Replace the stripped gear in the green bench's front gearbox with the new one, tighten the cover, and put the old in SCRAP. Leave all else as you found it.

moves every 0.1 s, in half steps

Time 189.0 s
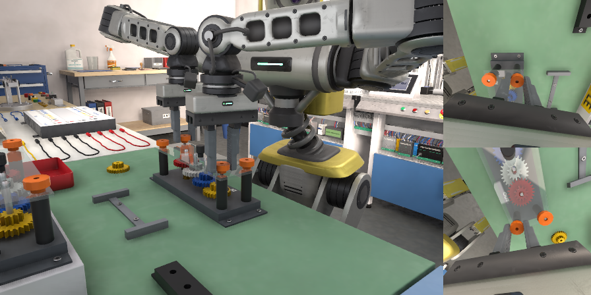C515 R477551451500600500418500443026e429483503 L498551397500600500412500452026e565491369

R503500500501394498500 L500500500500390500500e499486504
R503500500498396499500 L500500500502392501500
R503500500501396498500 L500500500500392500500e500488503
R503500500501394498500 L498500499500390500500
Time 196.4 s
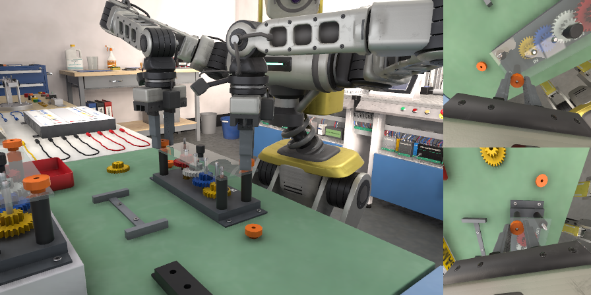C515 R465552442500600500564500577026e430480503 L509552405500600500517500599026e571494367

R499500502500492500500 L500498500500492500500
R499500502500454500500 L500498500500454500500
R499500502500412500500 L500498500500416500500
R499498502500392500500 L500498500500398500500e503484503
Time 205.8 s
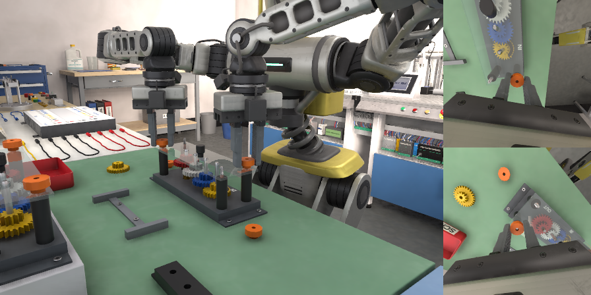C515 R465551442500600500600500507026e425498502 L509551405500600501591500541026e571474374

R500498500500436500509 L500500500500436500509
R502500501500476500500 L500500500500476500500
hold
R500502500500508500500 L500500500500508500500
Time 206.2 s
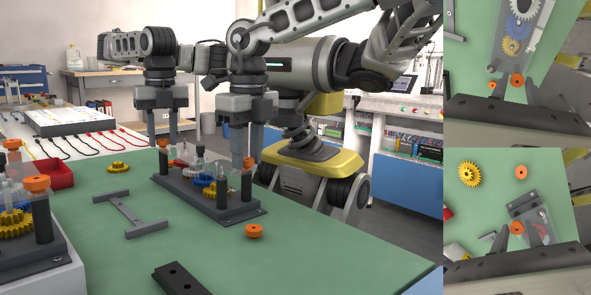C515 R465551443500600500593500536035e425499502 L509551405500600501575500566035e571473375

R500500500500544500500 L500500500500544500500e500504497
R500500500500582500500 L500500500499582502500
R500500500500600500500e502486501 L500500500499600502500
R500500500500602500500 L500500500500604500500
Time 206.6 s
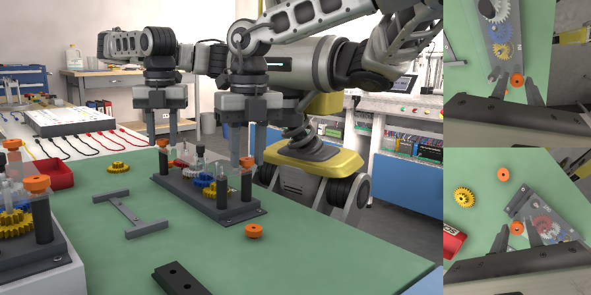C515 R465551443500600500599500486035e425498502 L509551405499600500598501521035e571475374

R500500500500602500500 L500500500500604500500
R500500500500602500500 L498500499500604500500e500514494
R500500500500602500500 L500500500498602499500
R500500500500602500500e502488501 L500500500498602499500
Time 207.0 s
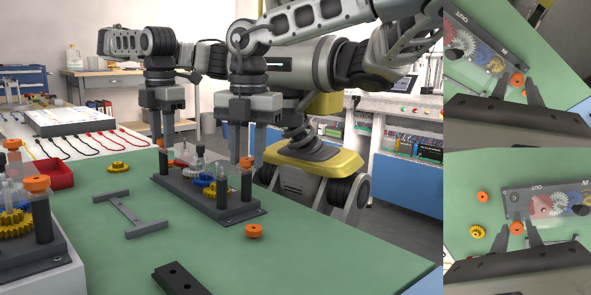C515 R465551443500600500562500421035e425496502 L509551405500600500584500446035e571479372

R500500500500602500500 L500500500500604500500
R500500500498604499500 L500500500500604500500
R500500500498604499500e502488504 L500500500500604500500e501512496
R500500500500602500500 L500500500500602500500
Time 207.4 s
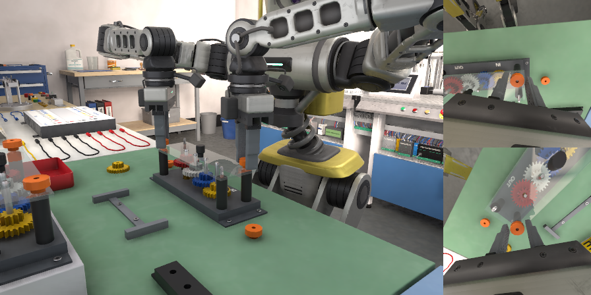C515 R465551443500600500489500401035e426494503 L509551405500600501522501403035e571483370

R500500500500602500500 L501500498500602500500
R500500500500602500500 L500500500500604500500e502512494
R500500500500602500500 L500500500499604502500
R500500500500602500500e504486498 L500500500499604502500
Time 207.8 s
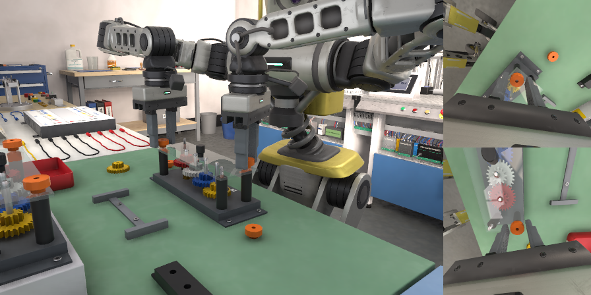C515 R465551443500600500423500436035e426492503 L509551405500600501448500415035e572486369

R500500500500604500500 L500502500498602499500
R500498500500604500500 L500500500498602499500e497510497
R500500500500602500500 L500500500500604500500
R500500500500602500500e504484501 L500500500500604500500
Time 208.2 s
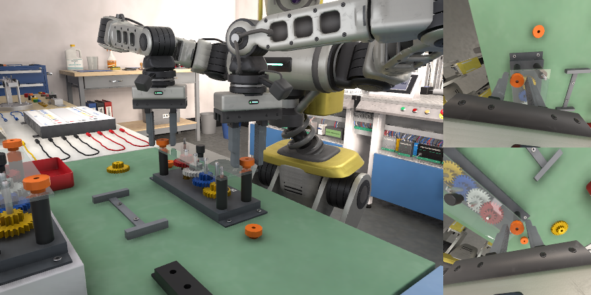C515 R465551443500600500400500507035e427489503 L509551405500600500403500475035e571489368

R500500500500602500500 L498500499500604500500
R500500500500602500500 L500500500500604500500e503506497
R500500500500602500500 L500500500500602500500
R500500500500602500500 L500500500499602502500
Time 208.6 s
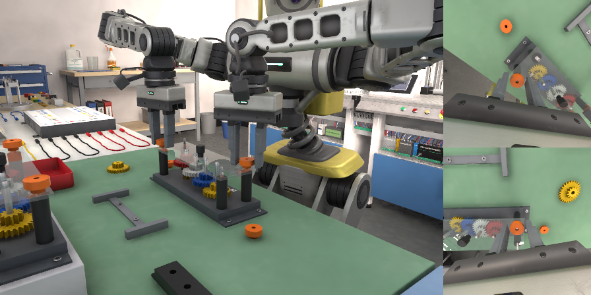C515 R465551443500600500433500574035e428486503 L509551405500600501413500550035e571491368

R500500500500602500500 L500500500499604502500e498512499
R500500500500604500500e506480502 L500500500500604500500
R500500500500604500500 L500500500500604500500
R500500500500596500500 L500500500500596500500
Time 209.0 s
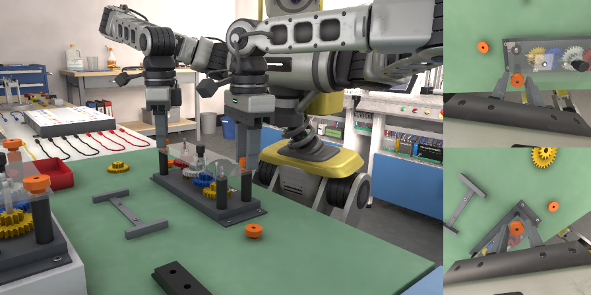C515 R465551443500600500495500600035e429483503 L509551405500600501464499593035e571494367

R500500500500560500500 L500500500500560500500e500502500
hold
hold
R500498500500500500465 L500500500500500500465
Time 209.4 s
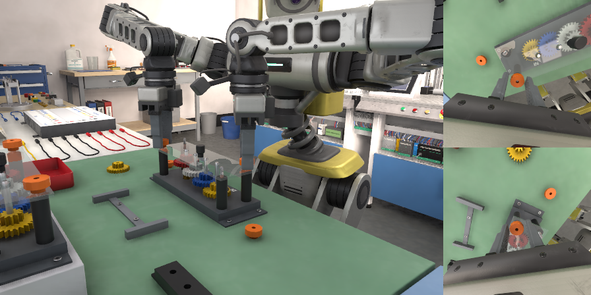C515 R465551443500600500530500595035e429482503 L509551405500600501500499600035e571494367

hold
hold
hold
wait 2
R500500500500456500500 L500500500500456500500
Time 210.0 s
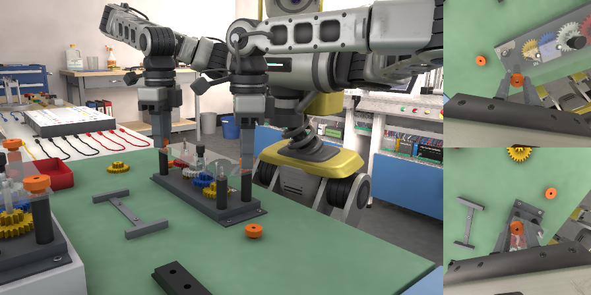C515 R465551442500600500527500596026e429482503 L509551405500600501496499600026e571494367

R500500500500414500500 L500500500500414500500
R500500500500398500500e496510499 L500500500500398500500e500486503
R500500500500398500500 L500500500500396500500
R500500500500398500500 L500500500500396500500
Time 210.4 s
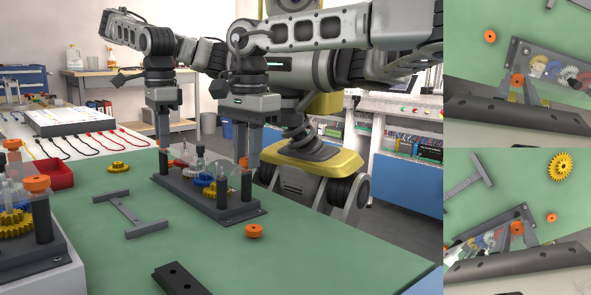C515 R465551442500600500463500593026e428485503 L509551405500600500435499576026e571492368

R500500500500398500500 L500500500500398500500e500488503
R500500500500396500500 L500500500500398500500
R500500500500396500500 L500500500501396498500
R500500500500398500500e498508499 L500500500501396498500e500486503
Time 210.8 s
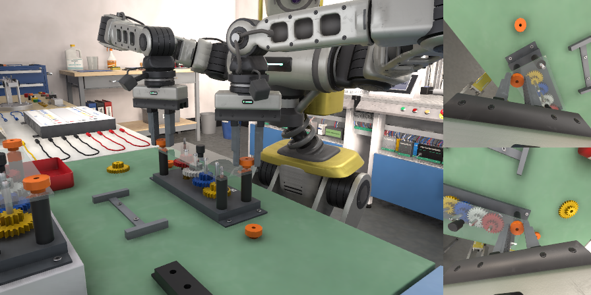C515 R465551442500600500408500540026e427488503 L509551405500600500400500510026e571490368

R500500500500398500500 L500500500500396500500
R500500500500396500500 L500500500500396500500
R500500500500396500500 L500500500502396501500e502488504
R500500500500398500500 L500500500502396501500
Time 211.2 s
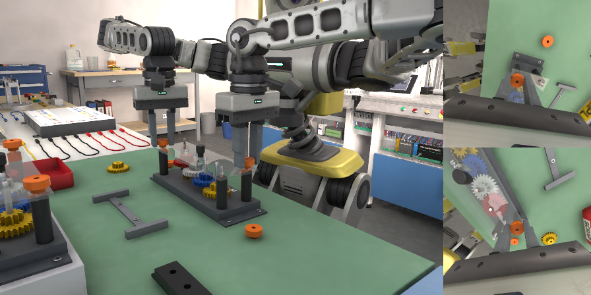C515 R465551442500600500406500465026e426491503 L509551405500600500422500437026e571487369

R500500500500398500500 L500500500502396501500
R500500500500398500500e499506502 L500500500500396500500e499484504
R500500500500396500500 L500500500500398500500
R500500500500396500500 L498500499502398501500
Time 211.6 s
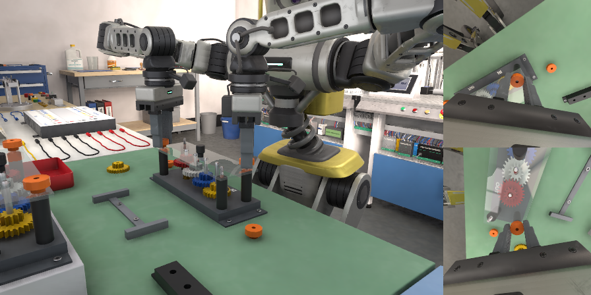C515 R465551443500600500457500410026e426493503 L509551405500600500488500401026e571484370

R500500500500398500500 L498500499502396501500e500484506
R500500500500398500500 L498500499502396501500
R500500500500396500500 L498500499502396501500
R500500500500396500500e499506502 L498500499502396501500e502484507
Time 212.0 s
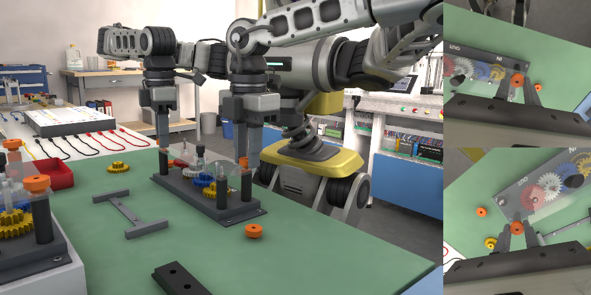C515 R465551443500600500541500409026e425496502 L509551405500600500569500427026e571481371

R500500500500398500500 L498500499502396501500
R500500500500398500500 L498500499502396501500
R500500500501398498500 L498500499502396501500e501482508
R500500500501398498500 L498500499502396501500
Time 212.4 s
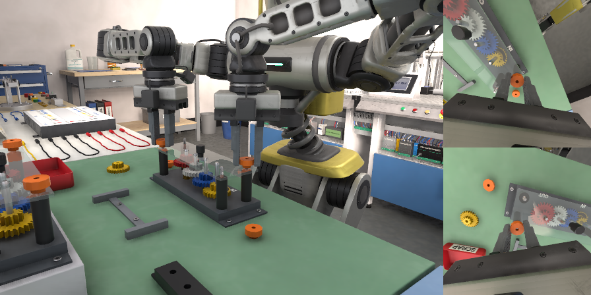C515 R465551443500600500593500462026e425497502 L509551405500600500600500496026e571477373

R500500500500396500500e499502502 L498500499500396500500
R500500500500396500500 L500500500500396500500
R500500500500404500515 L501500498499404502514e501480511
R500500500500440500509 L501500498500440500509
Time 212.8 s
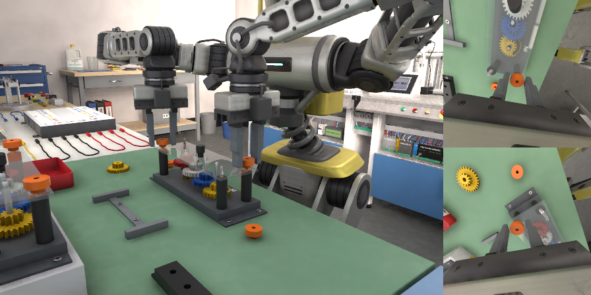C515 R465551443500600500595500532040e425499502 L509551405500600500578500563040e571473375

hold
hold
R500500500500508500500 L499500502499508502500
R500500500500544500500 L499500502499542502500
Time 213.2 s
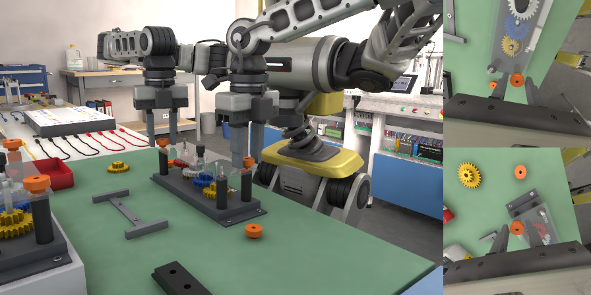C515 R465551443500600500595500530035e425499502 L509551405500600500579500561035e571473375

R500500500500582500500 L500500500500582500500
R500500500500600500500 L501502498500600500500e502518491
R500500500500604500500 L500500500500604500500
R502500501500604500500e502486501 L500500500500604500500
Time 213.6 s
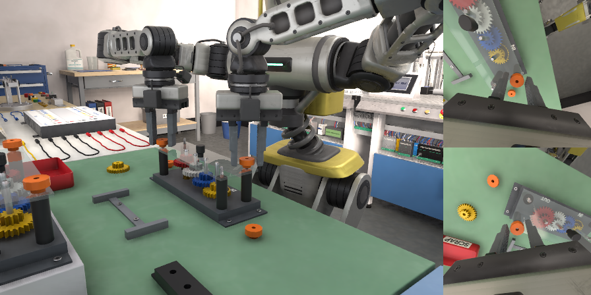C515 R465551443500600500591500458035e425498502 L509551405500600501600500492035e571477373

R500500500500604500500 L498500499500604500500
R500498500500604500500 L500500500500604500500e500514494
R500500500500606500500 L500500500498604499500
R500500500500606500500e502488501 L500500500499604502500
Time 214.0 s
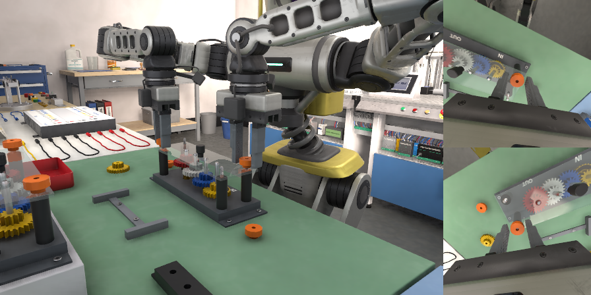C515 R465551443500600500543500410035e425496503 L509551405500600500572500431035e571480371

R500500500500604500500 L500500500500602500500
R500500500500604500500 L500500500498602499500
R500500500500604500500 L500500500500604500500e500512497
R500500500500604500500e503486503 L500500500500604500500
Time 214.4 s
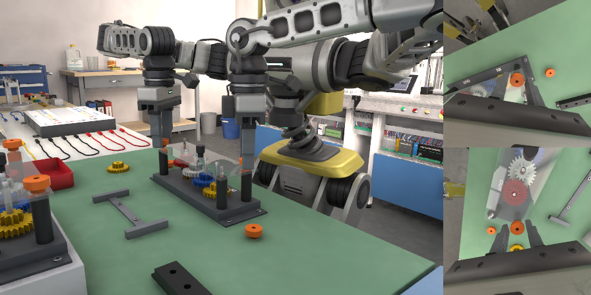C515 R465551443500600501467501406035e426494503 L509551405500600501503501400035e571484370

R500500500499604502500 L500500500500604500500
R500500500499604502500 L500500500500604500500
R500500500500604500500 L500500500499604502500e501512496
R500500500500604500500 L500500500499604502500
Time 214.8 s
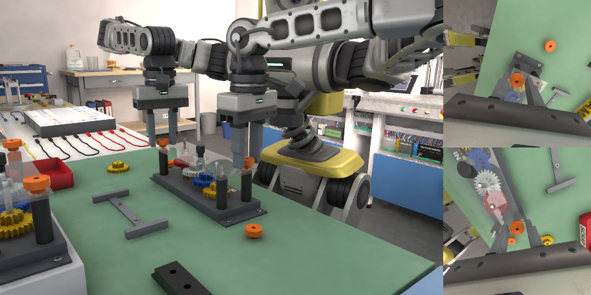C515 R465551443500600500406500465035e426491503 L509551405499600500425500434035e572487369

R500500500500604500500e504482501 L500500500500604500500
R500500500500604500500 L500502500498604499500
R500498500500606500500 L500500500499604502500e498508499
R500500500500606500500 L500500500500604500500
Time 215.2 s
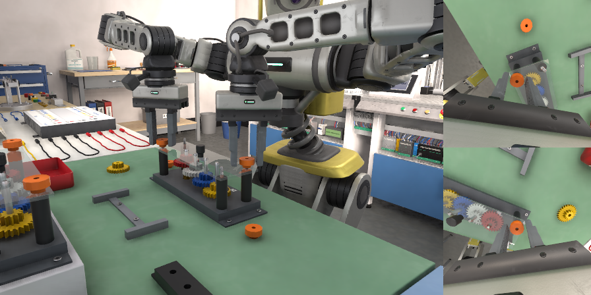C515 R465551443500600500409500542035e427488503 L509551405500600501400500505035e571490368

R500500500500604500500 L500500500500602500500
R500500500500604500500 L500500500500604500500e498510499
R500500500500604500500 L500500500499604502500
R500500500500604500500e506482500 L500500500499604502500
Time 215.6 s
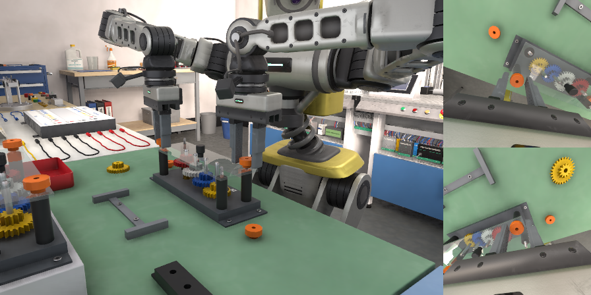C515 R465551443501600500465500593035e428486503 L509551405499600501432499574035e571492368

R500500500500604500500 L500500500498604499500
R500500500500604500500 L500500500498604499500
R500500500500598500500 L500500500500596500500e501506498
R500500500500562500500 L500500500500560500500
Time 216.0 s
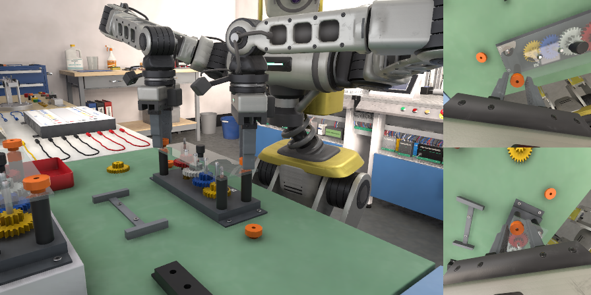C515 R465551443500600500536500593035e429482504 L509551405500600500497500600035e571494367

R500500500 L500500500500522500500
hold
R500500500500500500465 L500500500500500500465
L500500500
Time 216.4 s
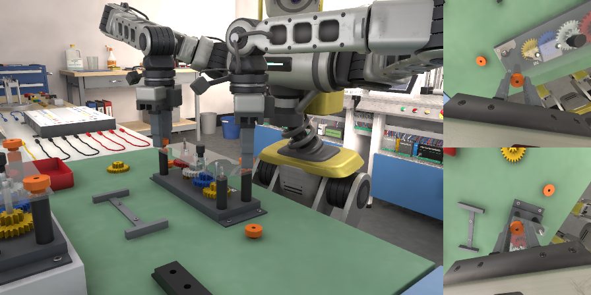C515 R465551443500600500539500592027e429482504 L509551405500600500502500600026e571494367

hold
hold
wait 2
R500500500500456500500 L500500500500456500500
R500500500500412500500e498508499 L500500500500412500500
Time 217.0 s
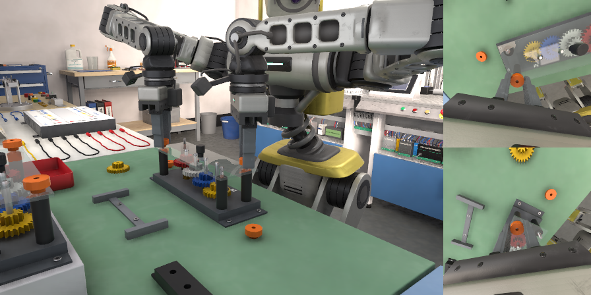C515 R465551442501600500518500598026e429483503 L509551405500600500480500598026e571494367

R500500500500396500500 L500500500500398500500
R500500500500396500500 L500500500502398501500e502486504
R500500500500396500500 L500500500500396500500
R502500501500396500500 L500500500500396500500
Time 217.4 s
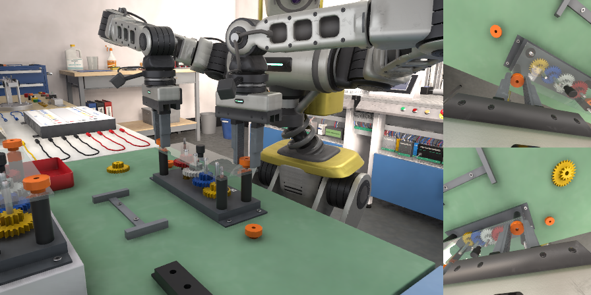C515 R465551442500600500452500588026e428485503 L509551405500600500423500564026e571491368

R502500501500396500500 L500500500502396501500e503488503
R502500501500396500500 L500500500502396501500
R502500501500396500500 L500500500500396500500
R500500500500394500500e497510503 L500500500500396500500e500486503
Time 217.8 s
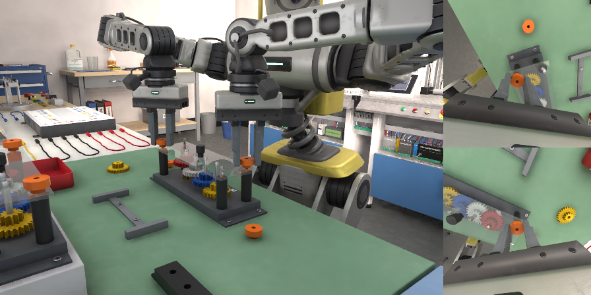C515 R465551442500600500402500519026e427489503 L509551405500600500402500482026e571489368

R500500500500394500500 L500500500502396501500
R500500500500396500500 L500500500500396500500
R500500500500396500500 L500500500500396500500e502486504
R500500500500396500500 L500500500500396500500
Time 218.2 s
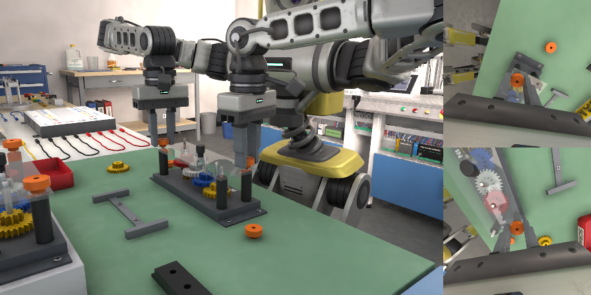C515 R465551442500600500417500444026e426491503 L509551405500600500443501418026e571486369

R500500500500396500500e497504503 L500500500500396500500
R500500500500396500500 L500500500500396500500
R500500500500396500500 L500500500500396500500e500484506
R500500500501396498500 L500500500500396500500
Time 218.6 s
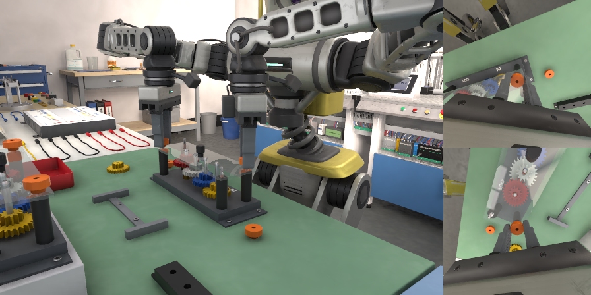C515 R465551442500600500470500404026e426493503 L509551405500600501507500400026e571484370

R500500500501394498500 L500500500500396500500
R500500500500394500500 L500500500500396500500e500482506
R500500500500396500500 L500500500500396500500
R500500500500396500500e499504502 L500500500500396500500
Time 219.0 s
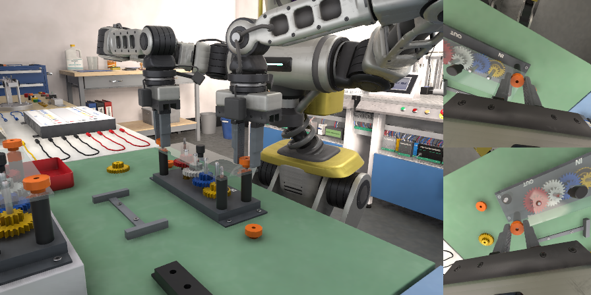C515 R465551443500600500547500412026e425496503 L509551405500600500575500434026e571480371

R500500500500396500500 L500500500500396500500
R500500500500396500500 L500500500500396500500e501480508
R500500500500396500500 L500500500500396500500
R500500500500396500500 L500500500500396500500
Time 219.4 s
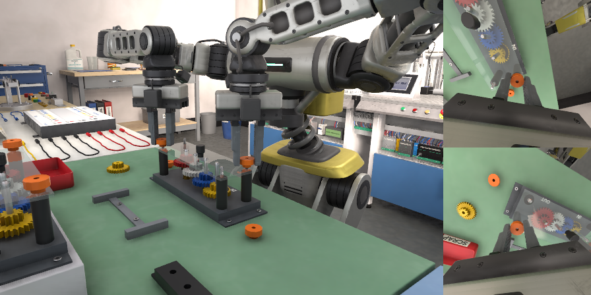C515 R465551443500600500598500479026e425498503 L509551405500600500599500515026e571476373

R500500500500394500500 L500500500500396500500e499478510
R500500500500402500515 L500500500500404500514
R500500500500440500509 L500500500500440500509
R500500500500478500500
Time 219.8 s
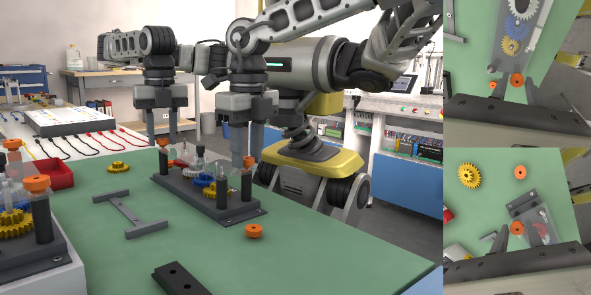C515 R465551443500600500594500535035e425500502 L509551405500600500576500565035e571473375

hold
R500500500500508500500 L500500500500508500500
R500500500500546500500e503492497 L500500500500544500500
R500500500500584500500 L500500500500584500500
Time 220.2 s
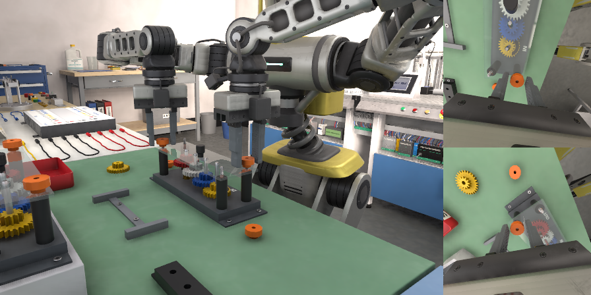C515 R465551443500600500598500522035e425499502 L509551405500600500584500554035e571474374

R500500500500602500500 L500500500500604500500e502518491
R500500500500606500500e503486500 L500500500500606500500
R500500500500608500500 L498500499499606502500
R500500500500608500500 L501500498500606500500
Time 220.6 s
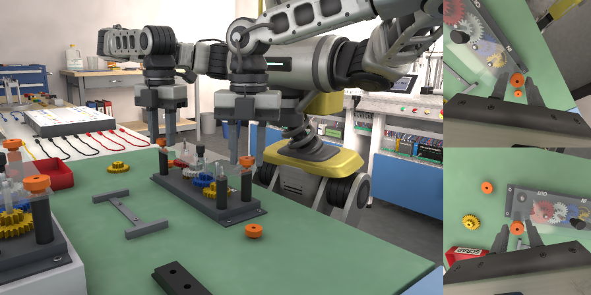C515 R465551443500600500579500438035e425497503 L509551405500600500595500470035e571478372

R500500500500608500500 L500500500500606500500e500516494
R500500500500606500500 L500500500500608500500
R500500500500606500500e503486500 L500500500500608500500
R500500500500608500500 L500500500500606500500
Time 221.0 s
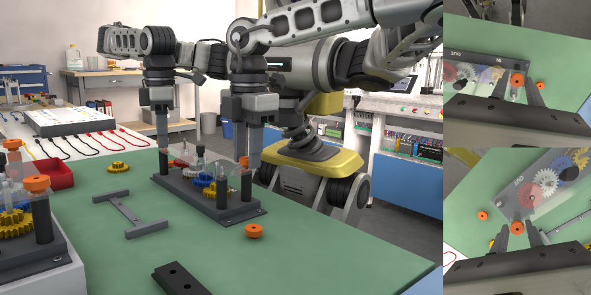C515 R465551443500600500511500401035e426495503 L509551405500600501545501410035e572482371

R500500500500608500500 L500500500500606500500e498512496
R500500500500606500500 L500500500500606500500
R500498500500606500500 L500500500499606502500
R500500500500606500500e503484503 L500500500499608502500
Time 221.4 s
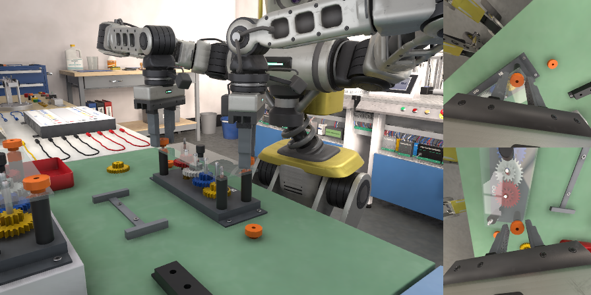C515 R465551443500600500436500423035e426493503 L509551405499600501467500406035e572485369

R500500500500608500500 L500500500498608499500e497510497
R500500500500608500500 L500500500498606499500
R500500500500606500500 L500500500500606500500
R500500500500606500500 L500502500500606500500e500510497
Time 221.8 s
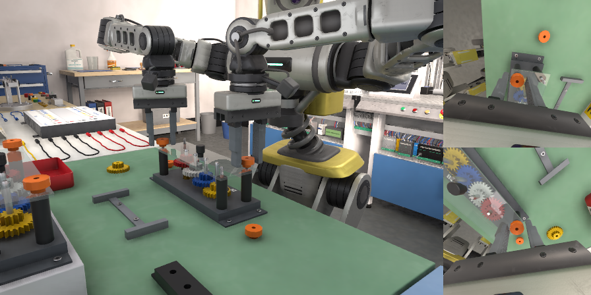C515 R465551443500600500402501483035e427490503 L509551405500600501414500449035e571488369

R500500500500606500500 L498500499499608502500
R500500500499608502500e504482501 L500500500499608502500
R500500500499608502500 L500500500500606500500
R502500501500606500500 L500500500500606500500
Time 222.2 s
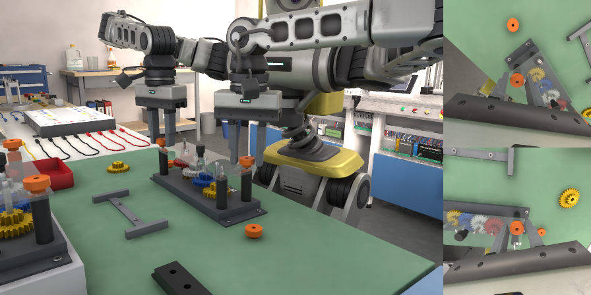C515 R465551443500600500425500566035e427487503 L509551405500600501407500536035e571491368

R500500500501606498500 L500500500498606499500e500508497
R501500498500600500500 L500500500498600499500
R500500500500564500500 L500500500500564500500
hold
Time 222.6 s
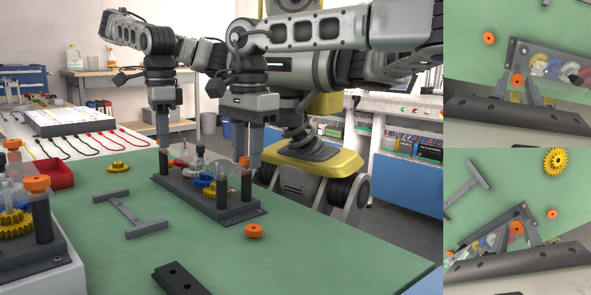C515 R466551443500600500473500596035e428485503 L509551405500600501441500580035e571493368

L500500500
R500500500500500500465 L499500502500500500465
hold
L500500500
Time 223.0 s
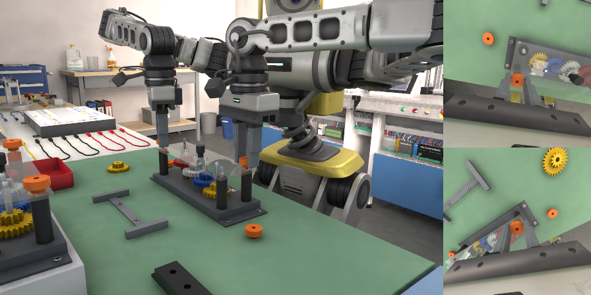C515 R465551443500600500474500597026e428485503 L509551405500600501442500581026e571493368

hold
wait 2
R500500500500456500500e501498498 L500500500500454500500e502490501
R499500502500410500500 L500500500500408500500
R500500500500394500500 L500500500500392500500
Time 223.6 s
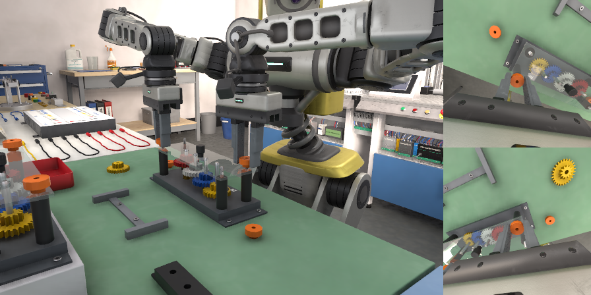C515 R465551443501600500445500583026e428486504 L509551405500600500418500558026e571492368

R500500500500394500500 L500500500500390500500e503486503
R500500500500394500500 L500500500500390500500
R500500500500394500500 L500500500500390500500
R500500500500394500500e497508500 L500500500500390500500e500486503
